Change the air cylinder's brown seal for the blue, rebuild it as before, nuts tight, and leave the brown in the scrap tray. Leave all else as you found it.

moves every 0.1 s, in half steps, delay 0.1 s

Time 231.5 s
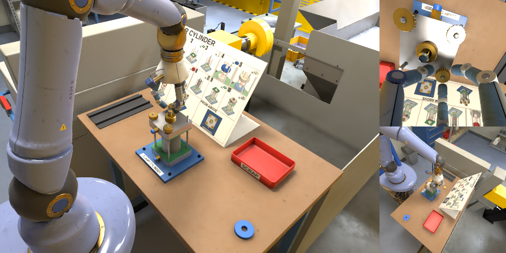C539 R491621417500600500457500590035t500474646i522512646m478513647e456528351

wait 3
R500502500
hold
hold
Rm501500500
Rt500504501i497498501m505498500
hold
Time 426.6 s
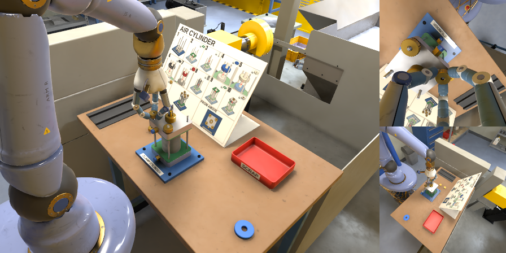C539 R478621406500600500417500556020t500482646i516509645m485510645e446523340

R500492500
R502484500i486491492m514490492
R500480498t500512495i487492493m513491493
R500476498t500511495i488493494m512492494
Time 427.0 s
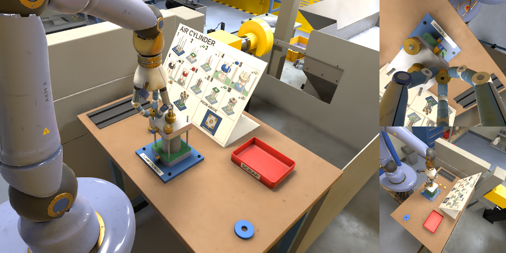C539 R478618406500600500417500556021t500481646i516509646m484509645e445523339

R500470500t500510495i489494494m511492494
R500468500t500509496i490494495m510493494
R495468506500506500500i491494496m510493495
R489470513500516500500
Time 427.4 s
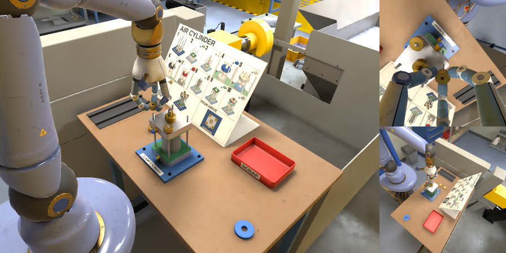C539 R478611406500600500418500557021t500481646i516509646m484509646e444523337

R480480520500522500500i491494495
R473490525500526500500
R471496531500530500500t500510495i489493494m512492493
R470500535500532502500t500511494i488492493m513491492
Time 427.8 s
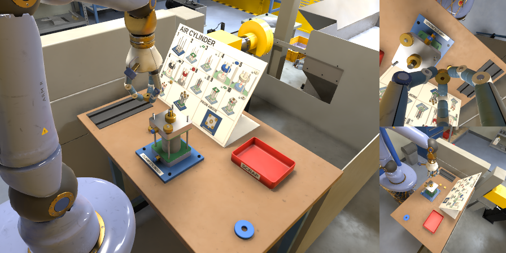C539 R473608412501600500431501572021t500481646i516509646m484509646e444523339

R470504537500534502500t500513494i486491492m515490491
R468504535502534500500t500514493i484491491m516489490
R466508535502536500500t500518491i480488488m520487487
R468516533500536500500
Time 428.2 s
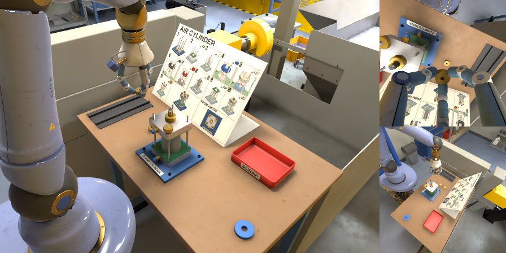C539 R465610420500600500453500588020t500481646i515509645m484509645e445524344

R475528529500536500500
R478536522502536500500
R485542512502536500500
R495548508500538500500
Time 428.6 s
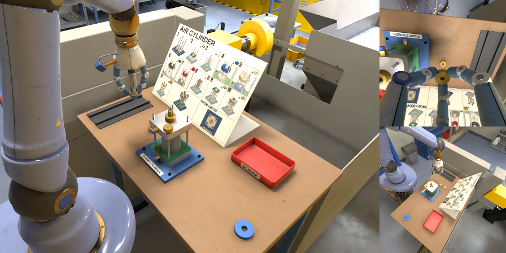C539 R461618425500600500479500598020t500481646i515508645m484509645e447526350

R500552502500538500500
R498552500502536500500i481489488
R498550498502534500500
R498548500500534500500
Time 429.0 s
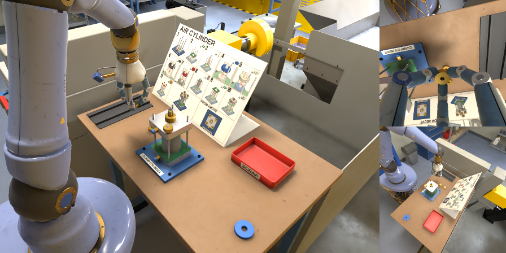C539 R460629425500600500507500600020t500481646i515508645m484509645e448527355

R500546502500530500500
R500546500502522500500
R500544498502512500500
R498540500i482489489m519486487
